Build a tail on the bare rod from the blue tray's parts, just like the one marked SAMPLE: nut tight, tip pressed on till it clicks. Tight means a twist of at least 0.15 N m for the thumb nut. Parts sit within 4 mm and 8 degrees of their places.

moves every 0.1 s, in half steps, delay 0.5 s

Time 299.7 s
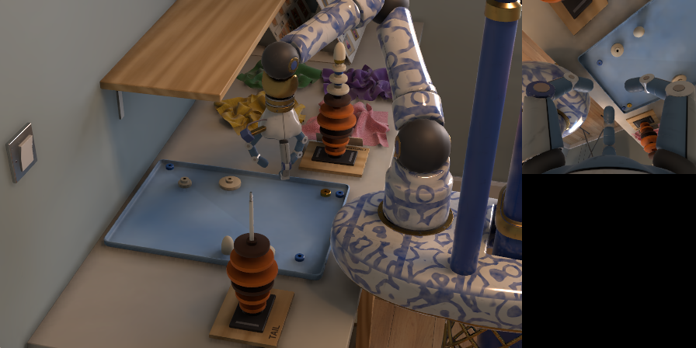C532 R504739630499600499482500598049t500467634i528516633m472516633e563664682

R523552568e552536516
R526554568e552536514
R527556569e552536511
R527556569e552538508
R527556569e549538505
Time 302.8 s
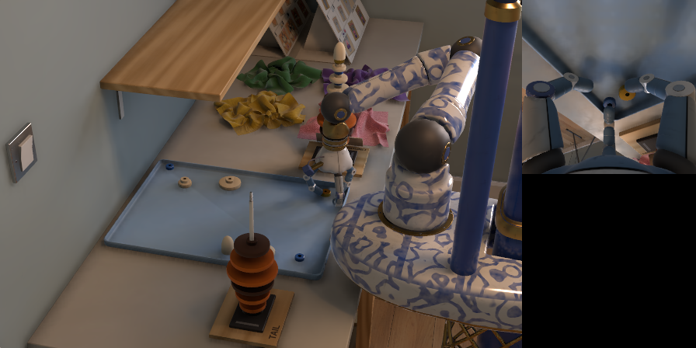C532 R538794685499600500482500598049t500467634i528516633m472516633e615701691

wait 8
Rm499501501
hold
hold
hold
hold
R498500499
R498502496m498501501
R497502492
R493500486m499500501
R490500484
R490502481
R489502479
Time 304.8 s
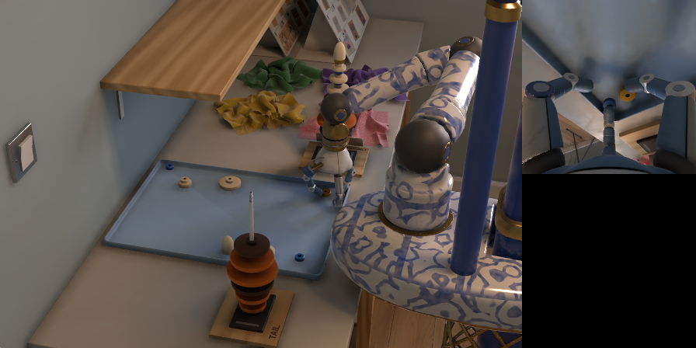C532 R538795685499600500482500598049t500467634i528516633m472516634e614701691

R487502478
R483502480
R480500480m501499501
R478500483
R476502485
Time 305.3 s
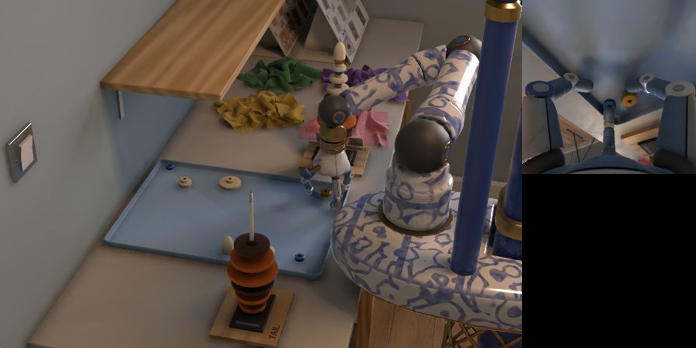C532 R536794682499600500482500598050t500467634i528516633m471517634e612701692

R478502489m501500500
R480502490
R484500494
R487500497
hold
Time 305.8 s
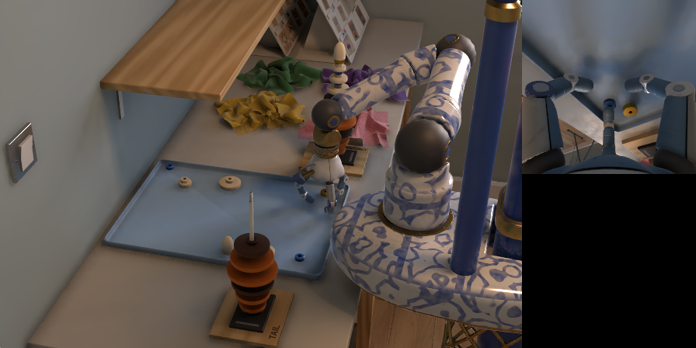C532 R531794677499600500482500598050t500467634i528516633m471516634e604701695

hold
hold
Rm500501500
hold
hold
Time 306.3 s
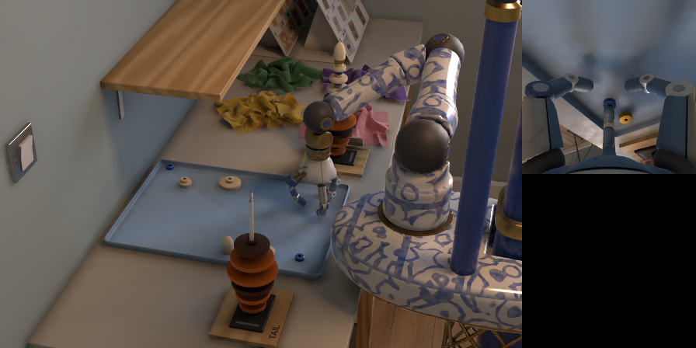C532 R527794675499600500482500598049t500467634i528516633m472516634e600702696

R500492500
R500486500
R500488500
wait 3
R503500503t500505499i495497499m504497499
R508500507t500510499i491495499m508495499
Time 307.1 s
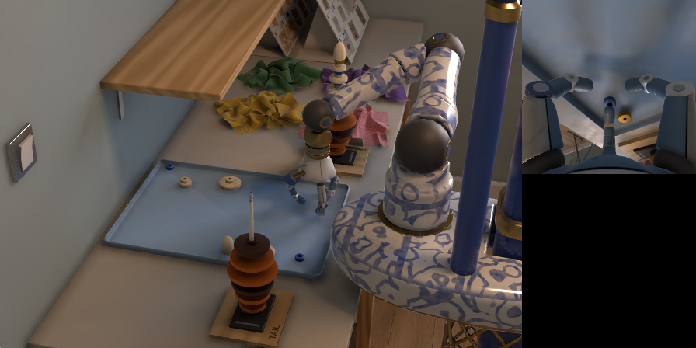C532 R527793675499600500482500598049t500467634i528516633m472517634e601701696

R512498513t500501499i497498499m502498499
R517498517i499499500m502499500
R520500520t500501500i497498500m503498500
R520502517t500504499i498499499m502499499
R517500515t500508498i494497497m506497497e522504493
R512500511498498499500t500504500i498499500m502499500
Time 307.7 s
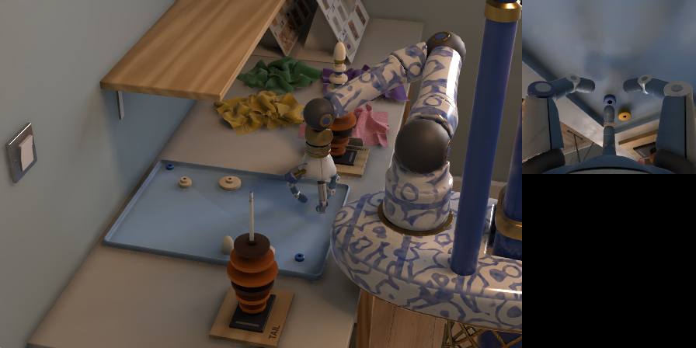C532 R528793676499600500482500598037t500474633i523513633m477514633e603700695

Rt500501500i497498499m503498499
R503500500500500500500t500499501i501500501m500500501
R501500498t500500499i498499499m502499499
Rt500504498i494497497m506496497
Rt500501500i501501501m499500501
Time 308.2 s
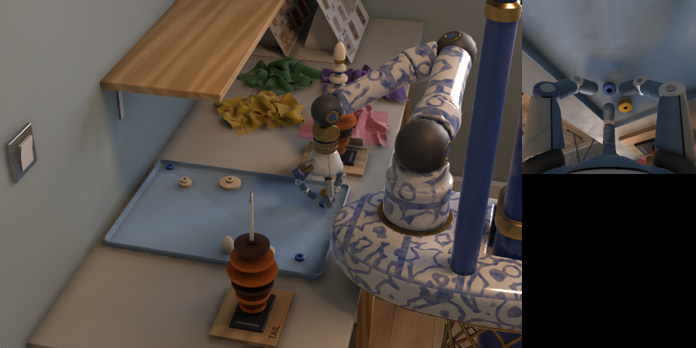C532 R532793680499600500482500598032t500475632i520512632m479512632e608700693

R498502499t500500501
R497506497
R496508499i502501501
R496508499
R498508499
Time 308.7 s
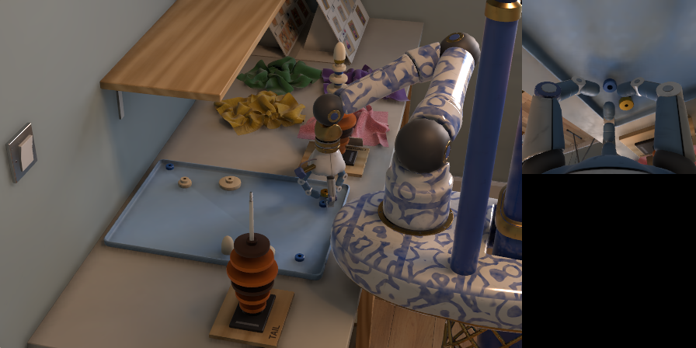C532 R533793680499600499481500598025t500478631i517510631m483510631e609700693

R500508497
R500506500
R500506500
R500506500
R500506500
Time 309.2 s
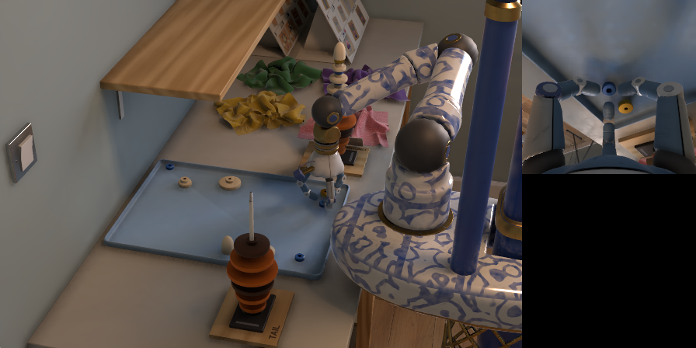C532 R532794680499600499481500598028t500478632i519511632m481511632e608701694

R502506501
R502506501
R500506500
R498508499
R500500500
